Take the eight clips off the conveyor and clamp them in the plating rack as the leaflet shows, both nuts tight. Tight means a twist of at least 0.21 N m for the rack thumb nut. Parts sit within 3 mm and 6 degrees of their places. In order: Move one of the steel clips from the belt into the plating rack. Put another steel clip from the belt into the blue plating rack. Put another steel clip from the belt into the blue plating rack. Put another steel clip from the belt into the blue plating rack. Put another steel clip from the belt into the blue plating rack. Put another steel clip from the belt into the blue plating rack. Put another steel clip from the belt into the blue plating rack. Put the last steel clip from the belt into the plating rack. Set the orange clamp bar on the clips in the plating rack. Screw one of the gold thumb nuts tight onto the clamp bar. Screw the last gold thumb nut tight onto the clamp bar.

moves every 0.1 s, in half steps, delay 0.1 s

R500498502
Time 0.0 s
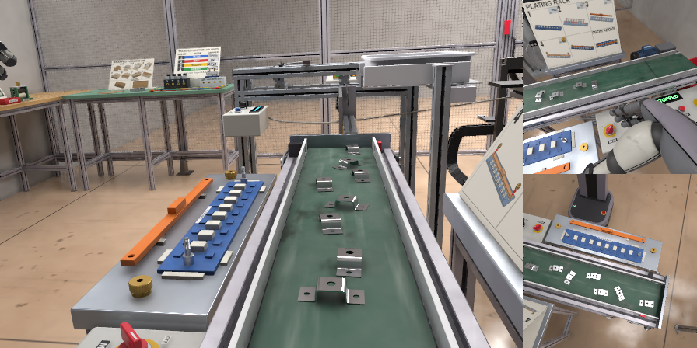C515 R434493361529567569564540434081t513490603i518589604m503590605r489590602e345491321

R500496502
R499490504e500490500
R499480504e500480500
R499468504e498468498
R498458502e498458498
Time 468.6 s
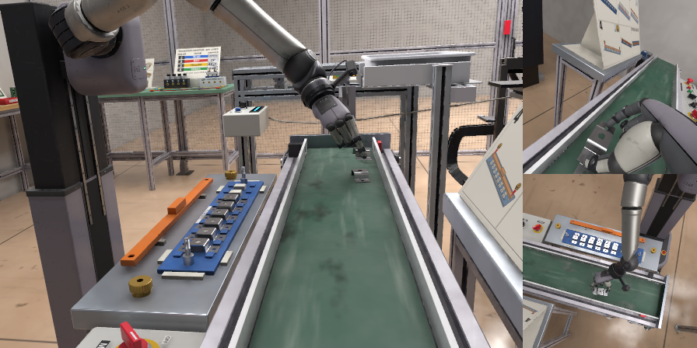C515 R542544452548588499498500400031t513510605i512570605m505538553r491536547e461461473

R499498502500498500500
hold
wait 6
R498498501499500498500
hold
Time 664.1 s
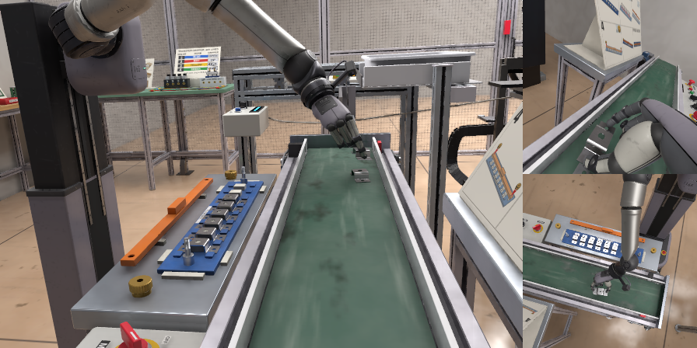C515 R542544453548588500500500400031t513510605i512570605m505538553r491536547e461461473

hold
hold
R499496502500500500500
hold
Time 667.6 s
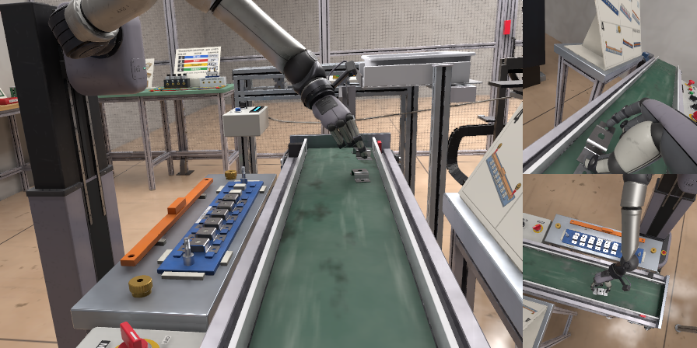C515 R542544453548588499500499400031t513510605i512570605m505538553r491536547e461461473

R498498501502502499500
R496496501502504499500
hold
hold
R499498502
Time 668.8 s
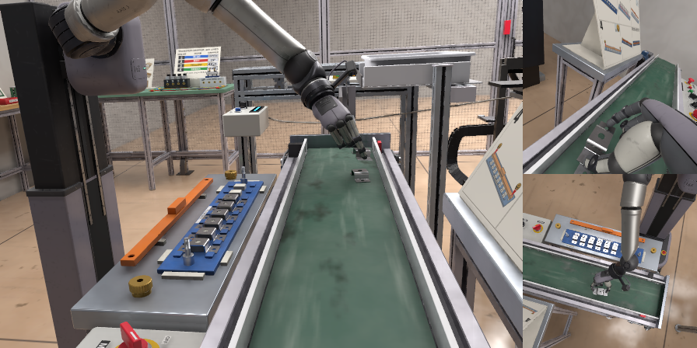C515 R542544452548588500499500400031t513510605i512570605m505538553r491536547e461461473

R499496502498502501500
hold
hold
hold
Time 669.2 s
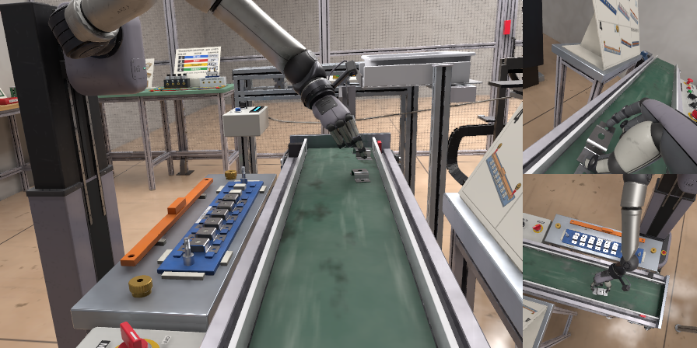C515 R542544452548588499498500400031t513510605i512570605m505538553r491536547e461461473

R497498503500498500500
R497498505500496500500
R497498503500496500500
hold
R499496502
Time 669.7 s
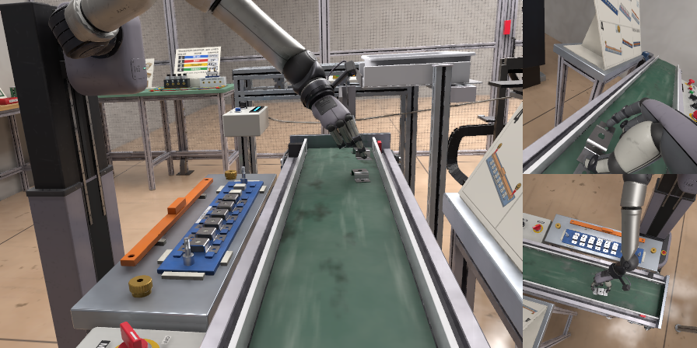C515 R542544453548588500500500400031t513510605i512570605m505538553r491536547e461461473

hold
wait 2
R499498502500502500500
R499498502500504500500
hold
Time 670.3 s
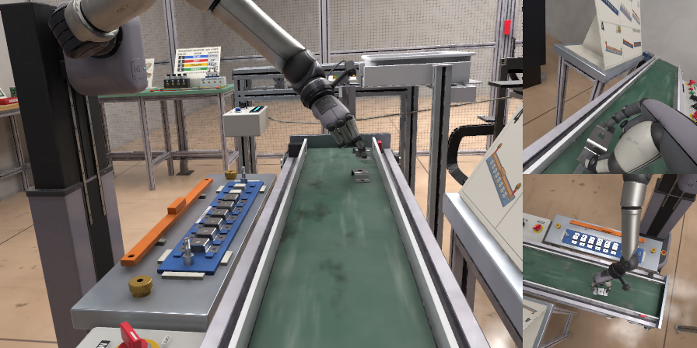C515 R542544453548588500500500400031t513510605i512570605m505538553r491536547e461461473

hold
hold
R498498501
R498498501500498500500
hold
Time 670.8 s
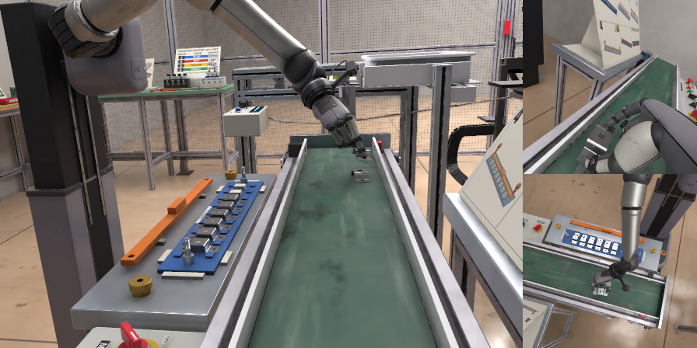C515 R542544452548588499498500400031t513510605i512570605m505538553r491536547e461461473

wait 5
R499496502
hold
hold
R499496502500502500500
hold
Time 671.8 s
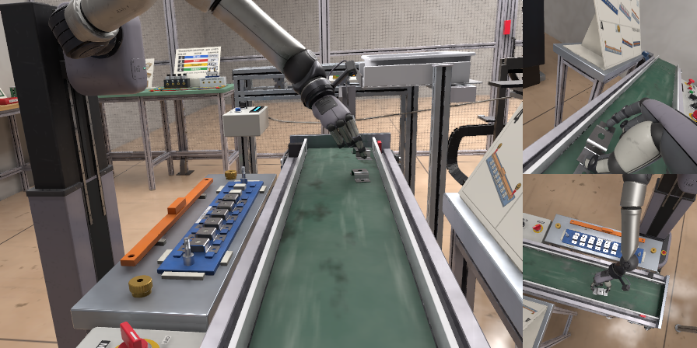C515 R542544452548588500499500400031t513510605i512570605m505538553r491536547e461461473

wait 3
R499498502
R499498502500498500500
hold
R497498503
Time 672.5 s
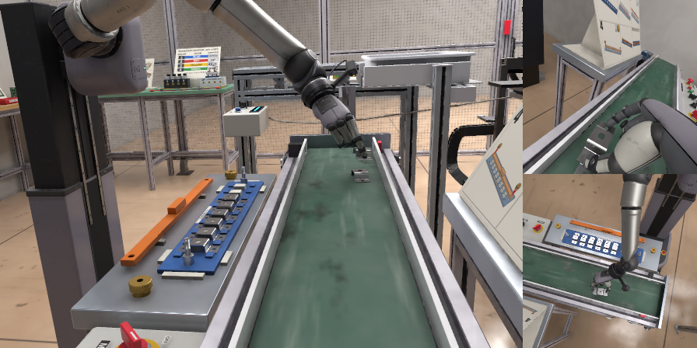C515 R542544452548588500499500400031t513510605i512570605m505538553r491536547e461461473

hold
hold
hold
R499498502498502499500
hold
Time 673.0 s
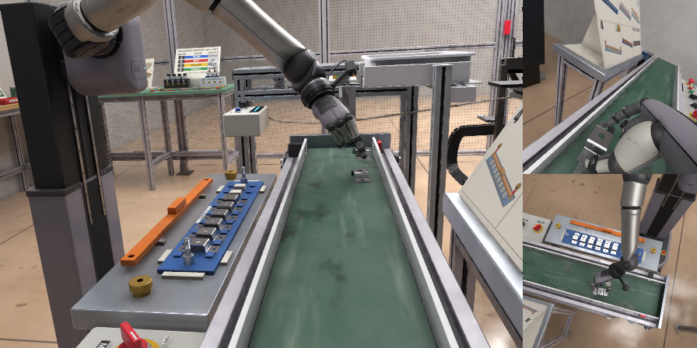C515 R542544452548588500499500400031t513510605i512570605m505538553r491536547e461461473

hold
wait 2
R499498502502498499500
hold
hold
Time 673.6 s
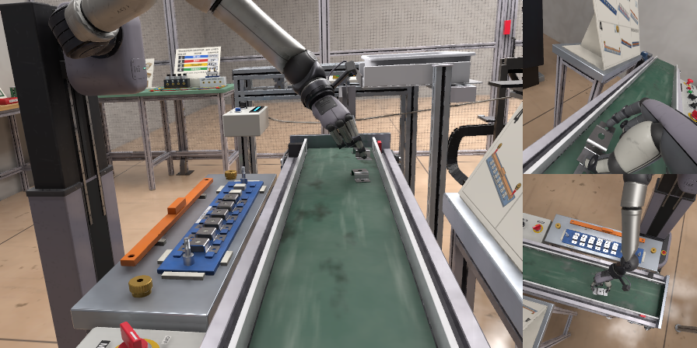C515 R542544452548588499499500400031t513510605i512570605m505538553r491536547e461461473

hold
R499496502
R499496502498502501500
hold
hold
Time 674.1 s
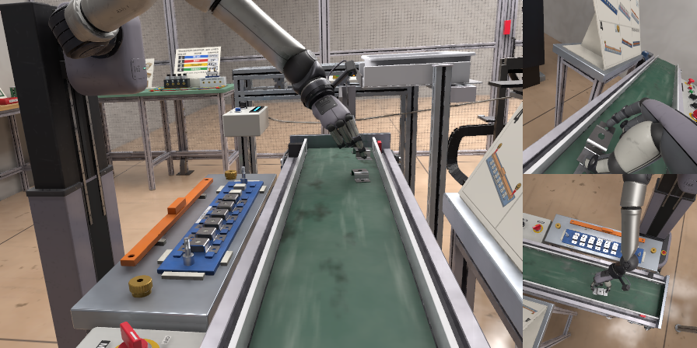C515 R542544452548588499499500400031t513510605i512570605m505538553r491536547e461461473

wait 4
R499498502500498500500
hold
hold
hold
